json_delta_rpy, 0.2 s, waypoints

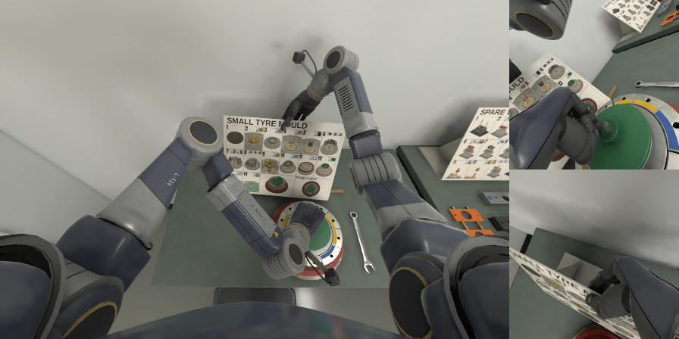R 576 -99 275, -57 52 -63, 77 7 -64, 0, tips 15 40 124, 21 52 125, 4 52 125, -12 50 121, -27 49 108. L 289 -180 137, 25 -20 -95, -74 58 -32, 0, tips 21 -44 81, 17 -47 124, 6 -44 74, -10 -40 66, -22 -39 60. Base. Head 0 56. Camera 107 -1 705, 56 0 -83, 0 -100 0

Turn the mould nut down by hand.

{"right": {"position": {"x": -0.8, "y": 0.3, "z": 1.1}, "rotation": {"roll": -0.1, "pitch": 0.3, "yaw": 0.0}, "grip": 0.01, "thumb": {"thumb_x": 4.8, "thumb_y": 41.5, "thumb_z": -26.8}, "index": {"index_x": -2.8, "index_y": -25.0, "index_z": -14.0}, "middle": {"middle_x": 0.4, "middle_y": -7.2, "middle_z": -3.2}, "ring": {"ring_x": 1.2, "ring_y": -6.2, "ring_z": -3.0}, "little": {"little_x": 0.8, "little_y": 0.2, "little_z": 0.1}}, "left": {"position": {"x": -24.5, "y": -6.9, "z": 0.3}, "rotation": {"roll": 0.0, "pitch": 0.3, "yaw": 0.0}, "thumb": {"thumb_x": 0.3, "thumb_y": -0.5, "thumb_z": 0.8}, "index": {"index_x": -0.1, "index_y": -0.6, "index_z": 0.1}, "middle": {"middle_x": -0.1, "middle_y": 0.4, "middle_z": 0.5}, "ring": {"ring_x": -0.1, "ring_y": 0.2, "ring_z": 0.4}, "little": {"little_x": -0.2, "little_y": 0.3, "little_z": 0.1}}, "base": {"forward": 0.0, "left": 0.6, "turn_left": 0.0}}
